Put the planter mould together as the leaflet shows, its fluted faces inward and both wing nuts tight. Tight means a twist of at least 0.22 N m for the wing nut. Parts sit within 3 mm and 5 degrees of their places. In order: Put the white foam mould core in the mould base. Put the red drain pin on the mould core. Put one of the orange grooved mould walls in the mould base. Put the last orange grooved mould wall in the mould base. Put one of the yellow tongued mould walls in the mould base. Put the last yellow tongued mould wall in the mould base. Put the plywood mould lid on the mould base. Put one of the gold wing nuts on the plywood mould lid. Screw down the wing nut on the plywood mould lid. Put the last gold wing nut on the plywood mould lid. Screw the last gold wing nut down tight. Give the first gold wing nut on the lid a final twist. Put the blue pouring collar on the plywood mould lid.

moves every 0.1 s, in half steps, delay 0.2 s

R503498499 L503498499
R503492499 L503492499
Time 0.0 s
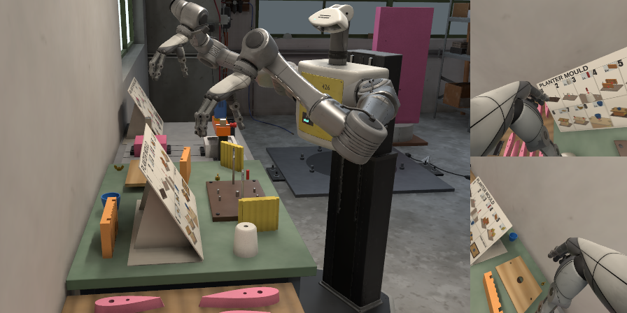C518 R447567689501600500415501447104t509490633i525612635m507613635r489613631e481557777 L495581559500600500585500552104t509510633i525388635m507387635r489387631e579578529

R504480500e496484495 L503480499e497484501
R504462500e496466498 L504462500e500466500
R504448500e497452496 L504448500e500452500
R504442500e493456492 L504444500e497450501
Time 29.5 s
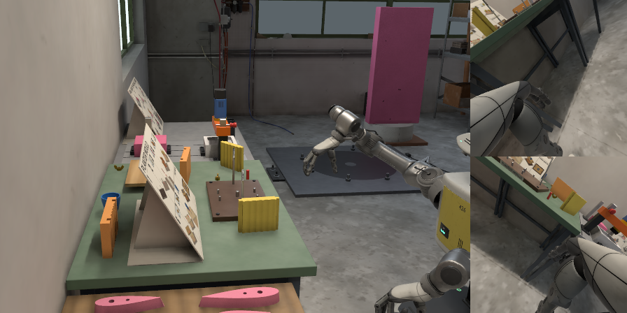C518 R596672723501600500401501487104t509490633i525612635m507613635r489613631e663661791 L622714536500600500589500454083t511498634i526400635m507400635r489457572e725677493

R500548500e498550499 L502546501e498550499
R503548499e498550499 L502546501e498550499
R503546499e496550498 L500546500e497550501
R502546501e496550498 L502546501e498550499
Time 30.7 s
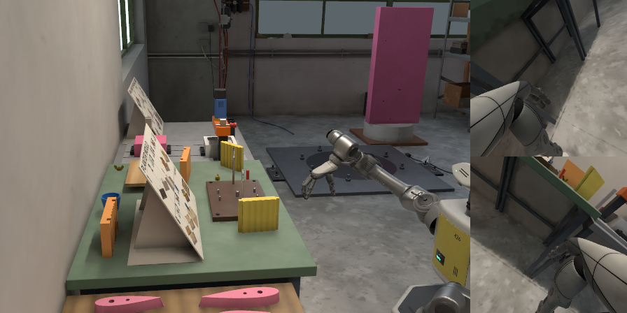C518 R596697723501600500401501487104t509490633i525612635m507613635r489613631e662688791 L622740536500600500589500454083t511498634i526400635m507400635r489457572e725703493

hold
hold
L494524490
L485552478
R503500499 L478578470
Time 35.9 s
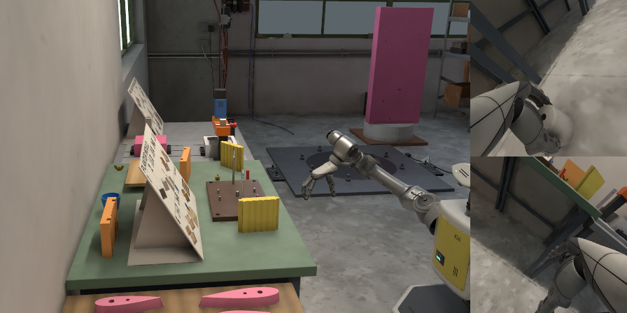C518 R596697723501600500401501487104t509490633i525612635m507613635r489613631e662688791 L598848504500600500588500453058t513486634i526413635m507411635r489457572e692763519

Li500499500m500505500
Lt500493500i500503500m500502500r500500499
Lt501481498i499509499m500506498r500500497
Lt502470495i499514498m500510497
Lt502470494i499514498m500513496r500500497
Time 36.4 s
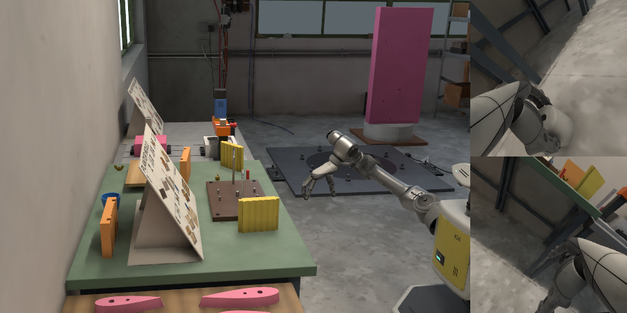C518 R596697723501600500401501487104t509490633i525612635m507613635r489613631e662688791 L598848504500600500588500453054t513486634i526415635m507415636r489457571e692763519

L500492500t502470494i499516498m500515497r500500497
L500480500t502471493m500515496r500500497
L498466499t502471493i498516497r500500497
L498452499t502470493r500499497
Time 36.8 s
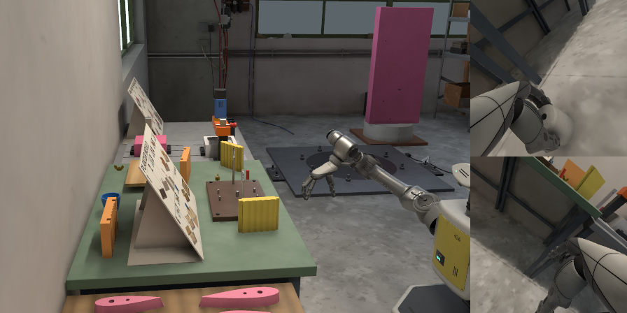C518 R596697723501600500401501487104t509490633i525612635m507613635r489613631e662688791 L598847504500600500588500453052t513484634i526416635m507415635r489457567e692763519

L500446500t502470493r500499497
L500444500t502470493r500499497
L502458501t502470493
Lt502470493r500499498
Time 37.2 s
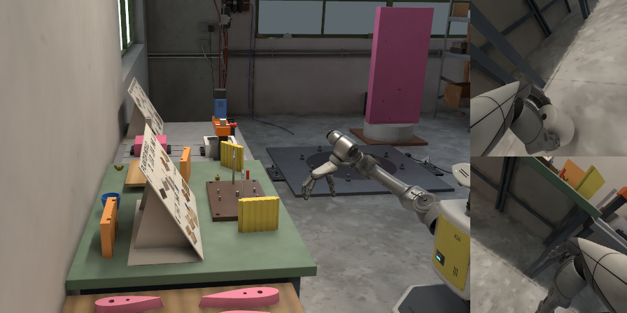C518 R596697723501600500401501487104t509490633i525612635m507613635r489613631e662688791 L598838504500600500588500453052t513484634i526416635m507416635r489456563e696760515

L502494501500500500500t502470493
Lt502470493r500498499
Lt502470493
L499482497t502470493
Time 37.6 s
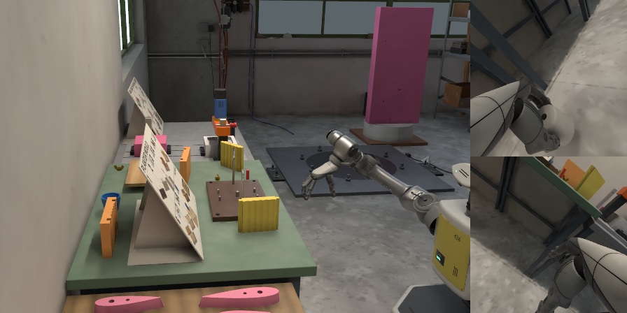C518 R596697723501600500401501487104t509490633i525612635m507613635r489613631e662688791 L598834504500600500588500453052t513484634i526416635m507416635r489455561e698758513

L499452497t502470493
L499422497t502470493e515462472
L501406503t502470493
L506400514500506500500t502470493
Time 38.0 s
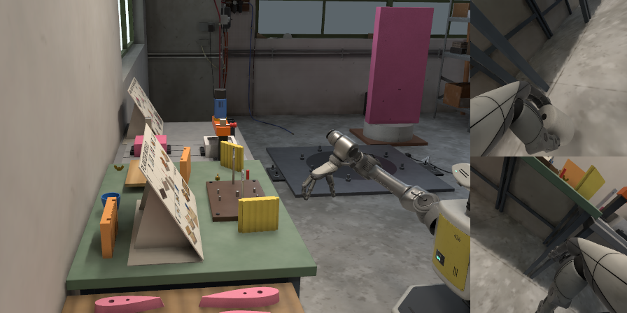C518 R596697723501600500401501487104t509490633i525612635m507613635r489613631e662688791 L598830503500600500588500453052t513484634i526416635m507416635r489453560e699756511

L511402531502512501500t502470493
L517412548503518499500t502470493
L522424564501522498500t503470493
L527434576501526498500t503470493
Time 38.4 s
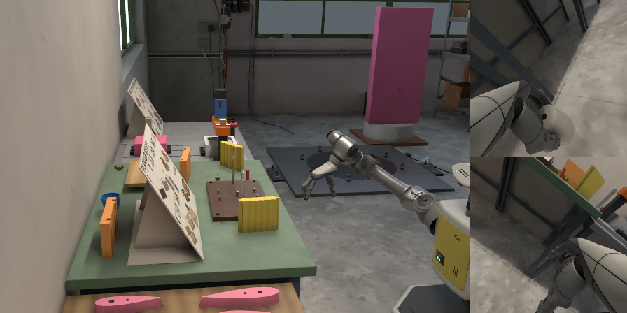C518 R596697723501600500401501487104t509490633i525612635m507613635r489613631e662688791 L599811506499600499587500450052t513484634i526416635m507416635r489453560e704747505

L528444583503530499500t503470493
L529452586503532499500t503470493
L527458589503532499500t503470493
L528460592503532499500t503470493
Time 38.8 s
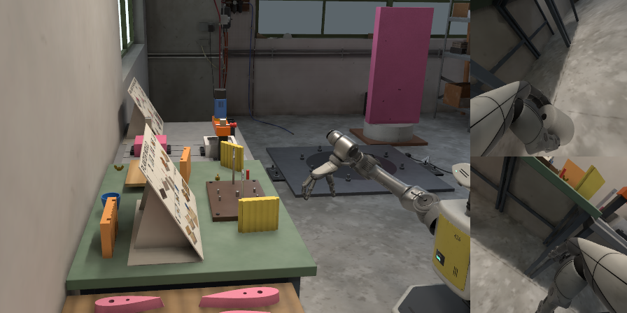C518 R596697723501600500401501487104t509490633i525612635m507613635r489613631e662688791 L604796523500600499575500434052t513484634i526416635m507416635r489453560e708741501

L528462592501534498500t503470493
L530460593500534500500t503470493
L531458591502534501500t503470493
L532460592503534499500t503470493
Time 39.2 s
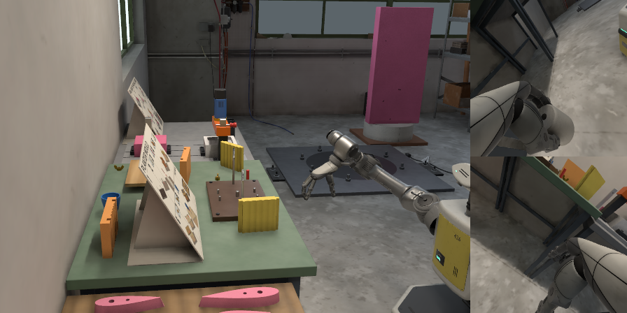C518 R596697723501600500401501487104t509490633i525612635m507613635r489613631e662688791 L609789539500600499560500420052t513484634i526416635m507416635r489453560e707739501

L528460592503534499500t503470493
L528460592501534498500t503470493
L531460591501532498500t503470493
L531460591503532499500t503470493
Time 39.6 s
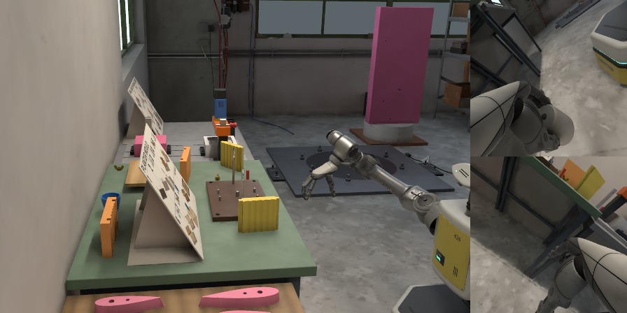C518 R596697723501600500401501487104t509490633i525612635m507613635r489613631e662688791 L616780559499600499537500407052t513484634i526416635m507416635r489453560e703737501

L530462593503534499500t503470493
L530462593503534499500t503470493
L530462593501534498500t503470493
L529460590501532498500t503470494
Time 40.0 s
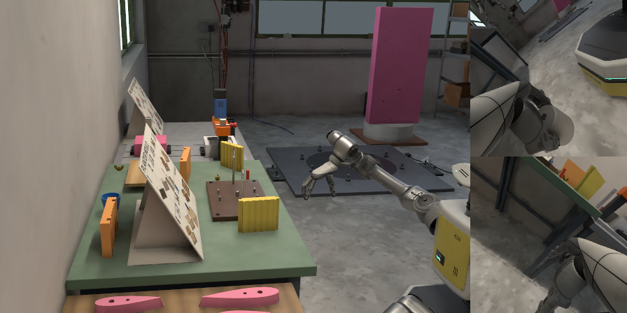C518 R596697723501600500401501487104t509490633i525612635m507613635r489613631e662688791 L621773575499600499518500402052t513484634i526416635m507416635r489453560e694738503

L529460590503532499500t503470494
L529458590503532499500t503470493
L529460590502534501500t503470493
L528462592500534500500t503470494m499514497
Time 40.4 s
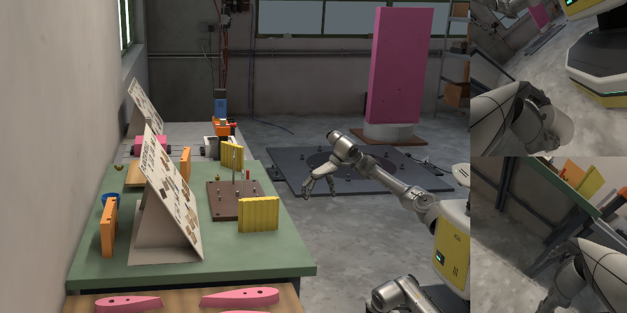C518 R596697723501600500401501487104t509490633i525612635m507613635r489613631e662688791 L627766594500600500495500400052t513484634i526416635m507416635r489453560e681738509

L528462592501532498500t503470494
L527460589501532498500t503470494
L529460590503532499500t503470493
L529460590502532501500t503470493
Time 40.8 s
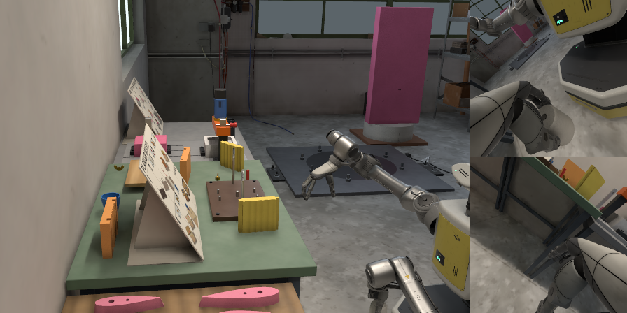C518 R596697723501600500401501487104t509490633i525612635m507613635r489613631e662688791 L634757615500600499469499405052t513484634i526416635m506416635r489453560e664738520

L529460590502532501500t503470493
L525462584500530500500t503470493
L525468572501526498500t503470493
L519478549503518499500t503470493
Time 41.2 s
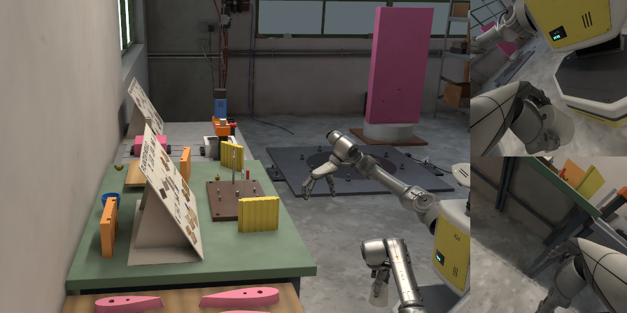C518 R596697723501600500401501487104t509490633i525612635m507613635r489613631e662688791 L639749633500600500448499414052t513484634i526416635m506416635r489453560e648734536

L510488524t503470493
L503496506502502501500t503470493
L501498498t503470493
Lt503470493
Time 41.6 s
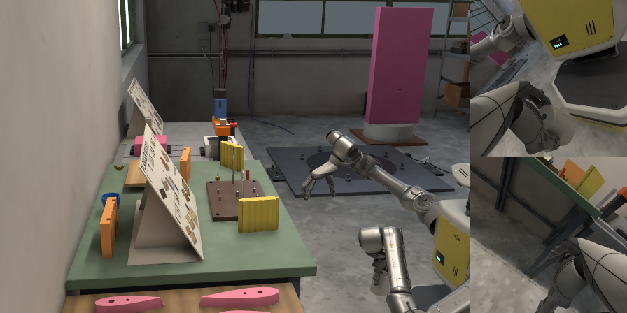C518 R596697723501600500401501487104t509490633i525612635m507613635r489613631e662688791 L642745642500600500439500420052t513484634i526416635m506416635r489453560e639731547

Lt503470493
Lt502470493
L501500498t502470493
Lt502470493
Lt502470493
Lt502470493
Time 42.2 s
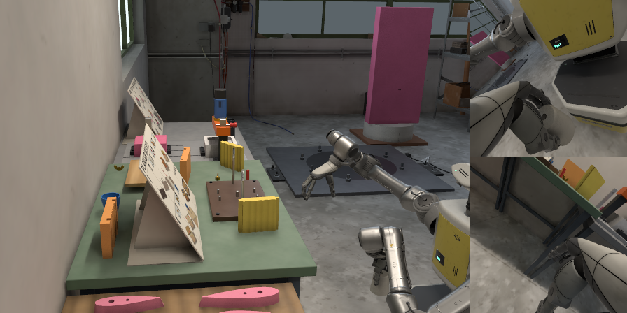C518 R596697723501600500401501487104t509490633i525612635m507613635r489613631e662688791 L642745642500600500439500421052t513484634i526416635m506416635r489453560e639731547

Lt502470493
Lt502470493
R501494498 L501494498t502470493
R501486498e498490499 L501486498t502470493e499492502
R501476498e498480499 L500476500t502470493e501482503
R503468499e500470500 L502468501t502470493e501470503
R503462499e498464499 L503462499t502470493e502462501
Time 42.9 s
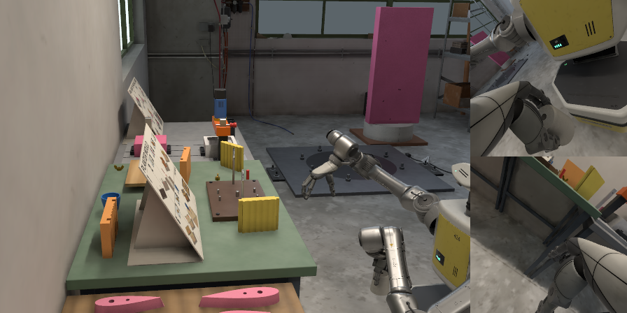C518 R596696723501600500401501487104t509490633i525612635m507613635r489613631e662687791 L642745642500600500439500421052t513484634i526416635m506416635r489453560e639731547

R503454499e498458499 L501454498t502470493e500456500
R501444498e495454497 L501446498t502470493e497450501
R501446498e493458496 L501448498t502470493e497454501
R501452498e495462497 L503452499t502470493e499458502
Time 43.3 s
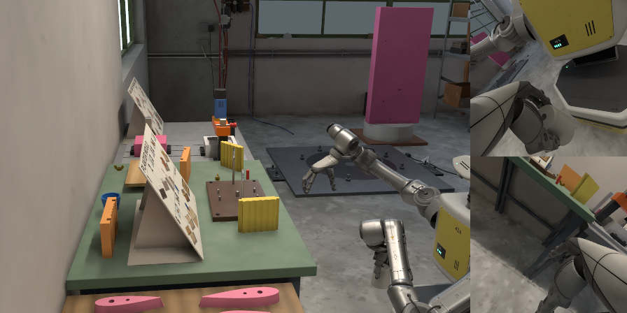C518 R596689723501600500401501487104t509490633i525612635m507613635r489613631e662679791 L642737642500600500439500421052t513484634i526416635m506416635r489453560e639723547

R500456500e498462499 L502456501t502470493e499460502
R502458501e498462499 L502460501t502470493e499462502
R503460499e498464499 L501462498t502470493e500464500
R501460498e496466498 L501460498t502470493e500464500
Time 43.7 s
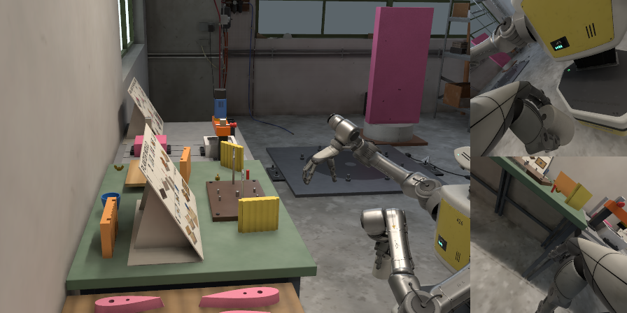C518 R596680723501600500401501487104t509490633i525612635m507613635r489613631e661671790 L642728642500600500439500421052t513484634i526416635m506416635r489453560e639714547

R501464498e498466499 L501462498t502470493m500514496e502466501
R503460499e498462499 L501460498t502470493e502462501
R503458499e498460499 L503458499t502470493e502460501
R503452499e498458499 L503454499t502470493e500454500
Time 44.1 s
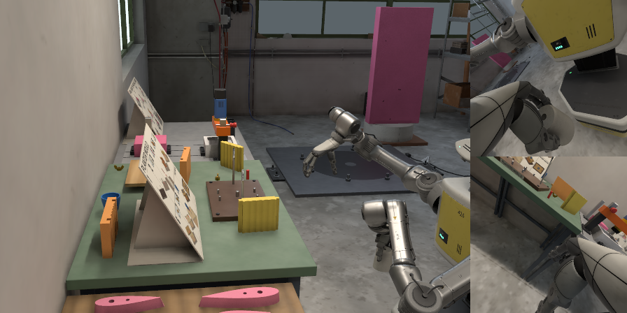C518 R596671723501600500401501487104t509490633i525612635m507613635r489613631e661663790 L642719642500600500439500421052t513484634i526416635m506416635r489453560e639706547

R501454498e496458498 L502456501t502470493e500456500
R501452498e496456498 L500452500t502470493e499456502
R503454499e498458499 L501454498t502470493e499458502
R503458499e498462499 L501460498t502470493e500462500
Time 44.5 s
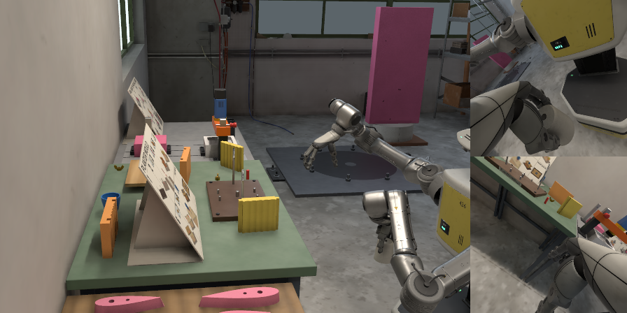C518 R596663723501600500401501487104t509490633i525612635m507613635r489613631e661654790 L642711642500600500439500421052t513484634i526416635m506416635r489453560e639697547

R503460499e498464499 L501462498t502470493e500464500
R501460498e496464498 L501460498t502470493e500462500
R501458498e496464498 L503458499t501470493e500462500
R501462498e496464498 L503462499t501470493e502464501
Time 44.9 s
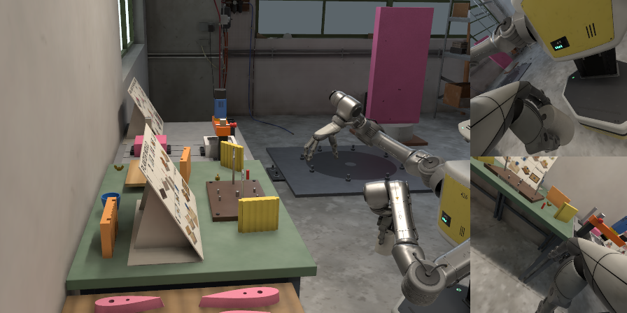C518 R596655723501600500401501487104t509490633i525612635m507613635r489613631e661646790 L642703642500600500439500421052t513484634i526416635m506416635r489453560e639689547

R503460499e498462499 L503460499t501470493e502462501
R504456497e498460499 L501456498t501470493e502458501
R504450497e496456498 L501452498t501470493e499454502
R501454498e496458498 L501454498t501470493e499458502
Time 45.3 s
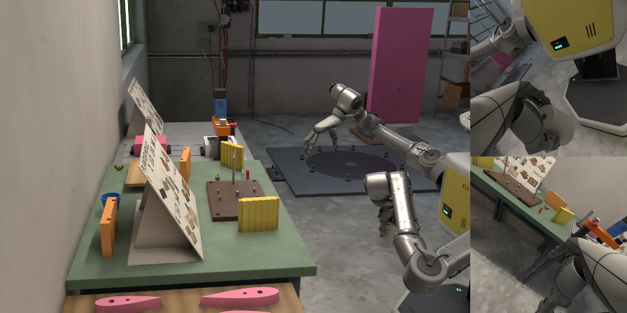C518 R596646724501600500401501487104t509490633i525612635m507613635r489613631e661638790 L642694642500600500439500421052t513484634i526416635m506416635r489453560e639681547

R503456499e498462499 L503458499t501470493e500460500
R503458499e496462498 L503458499t501470493e500460500
R503458499e498462499 L501458498t501470493e500460500
R501460498e498462499 L501460498t501470493e502464501
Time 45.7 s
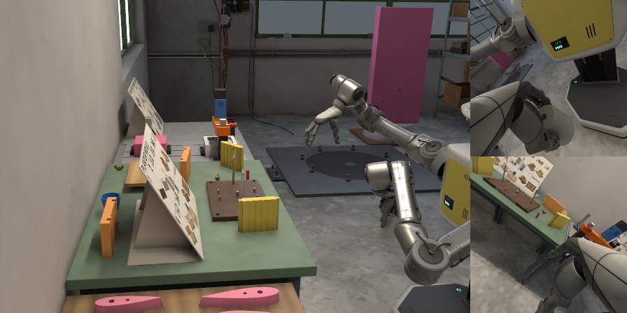C518 R596637723501600500401501487104t509490633i525612635m507613635r489613631e661629790 L642685642500600500439500421052t513484634i526416635m506416635r489453560e639672547

R501458498e498462499 L501460498t501470493e502462501
R501460498e498462499 L503460499t501470493e502462501
R504464497e502464501 L503466499t501470493e502464501
R504474497e502470501 L503474499t501470493e503474499
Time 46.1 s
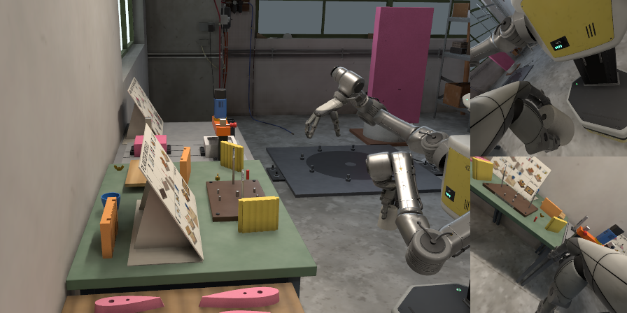C518 R596629723501600500401501487104t509490633i525612635m507613635r489613631e661621790 L642677642500600500439500421052t513484634i526416635m506416635r489453560e639664547

R503482499e500484500 L501484498t501470493e503482499
L501492498t501470493e501494503
Lt501470493
Lt501470493
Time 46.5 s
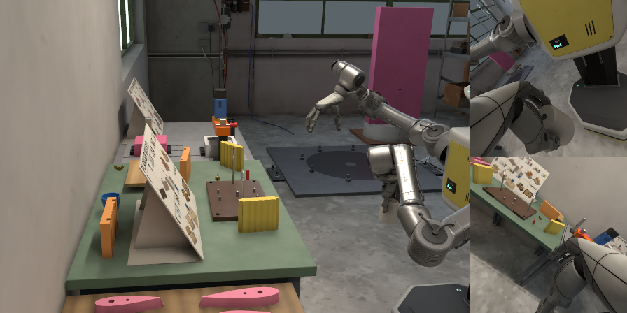C518 R596624723501600500401501487104t509490633i525612635m507613635r489613631e662614791 L642672642500600500439500421052t513484634i526416635m506416635r489453560e639658547

Lt501470493
Lt501470493
Lt501470493
R504492497 L503492499t501470493
R504484497e496490498 L503484499t501470493e500486500
R501476498e496478498 L501476498t501470493e500476500
